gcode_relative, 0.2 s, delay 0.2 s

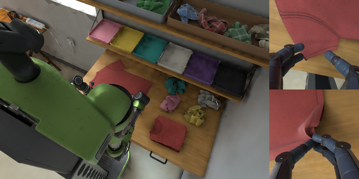R 412 -136 825, 9 0 -100, -9 -100 -1, 0, tips 0 -6 145, 12 5 147, -12 4 146. L 311 170 828, 2 0 -100, 16 -99 0, 41, tips 0 30 145, 12 -28 147, -12 -28 147. Base. Camera -81 -384 2017, 45 22 -86, 46 -89 1

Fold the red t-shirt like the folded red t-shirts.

T2 G91 G1 X-3.0 Y0.7 Z-7.2 A0.0 B0.0 C0.0 S42.0
